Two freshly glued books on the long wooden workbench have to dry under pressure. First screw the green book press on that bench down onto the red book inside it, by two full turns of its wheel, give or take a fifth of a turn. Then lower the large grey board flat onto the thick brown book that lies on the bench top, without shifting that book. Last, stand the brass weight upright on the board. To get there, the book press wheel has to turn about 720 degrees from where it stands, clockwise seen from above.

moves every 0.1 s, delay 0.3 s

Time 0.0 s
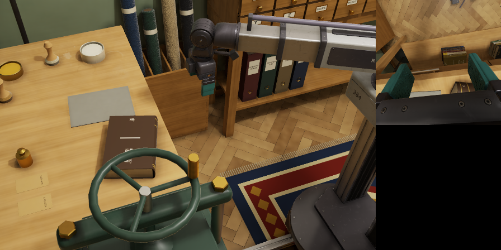C547 R506732515500600500534500406094e531683511

hold
R500499500
R500495500e500495500
R500489500e500489500
R500482500e500482500
R500477500e500478500
R500472500e500476500
R500469500e500475500
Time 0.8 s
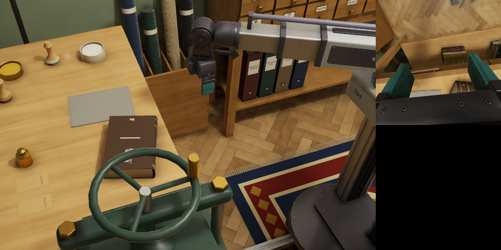C547 R506730515500600500534500406094e531681511

R500468500e500476500
R500470500e500476500
R500468500e500476500
R500469500e500476500
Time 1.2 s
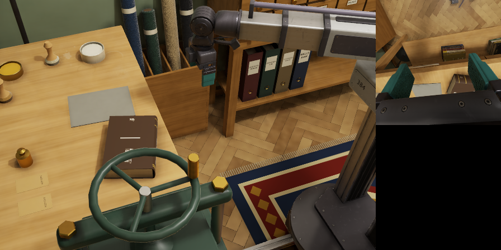C547 R506721515500600500534500406094e531672511

R500469500e500476500
R500469500e500476500
R500468500e500476500
R500469500e500476500
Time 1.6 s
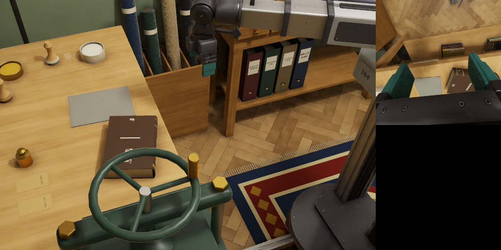C547 R506711515500600500534500406094e531662511

R500468500e500476500
R500470500e500476500
R500469500e500476500
R500470500e500476500
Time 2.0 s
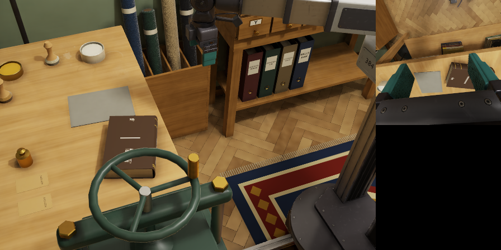C547 R506701515500600500534500406094e531652511

R500469500e500476500
R500470500e500476500
R500472500e500476500
R500477500e500477500
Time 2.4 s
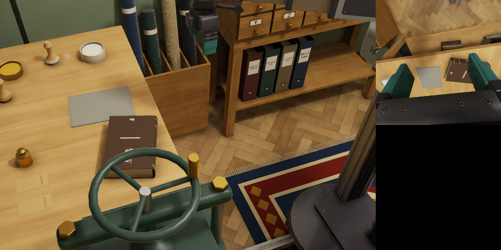C547 R506690515500600500534500406094e531642511

R500484500e500484500
hold
R500499500
hold
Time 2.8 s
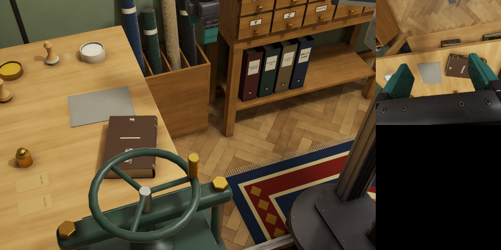C547 R506681515500600500534500406094e531632511

hold
R499500492499505501468
R498499483499512503500
R497499470498521506500
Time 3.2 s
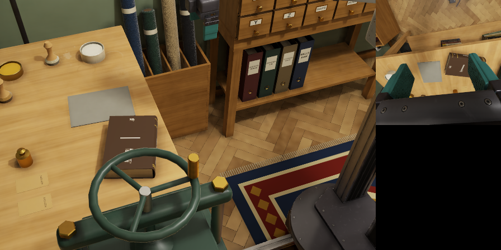C547 R506679515500600500534500406094e531630511

R496499460496528507500
R496499452493532508500
R496499449492534508500
R496498447490534507500
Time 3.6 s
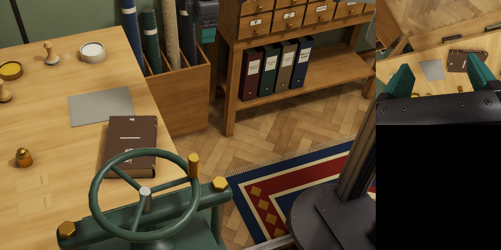C547 R505679509496600499520500402086e532630506

R497497446488534506500
R497496445486533505500
R498495444486533505500
R498494443484533503500
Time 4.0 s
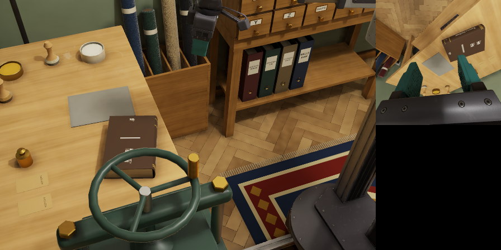C547 R504678490484599494475490404062e536630492

R499494443483532502500
R500494443481531501500
R501494443480531500500
R502493442479531498500
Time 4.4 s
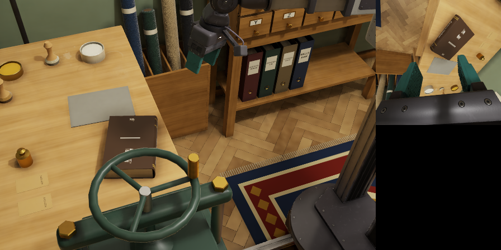C547 R503677468474595486437472428062e541630477

R503492443479530497500
R504492443478529495500
R504491443478528494500
R505491442477527493500
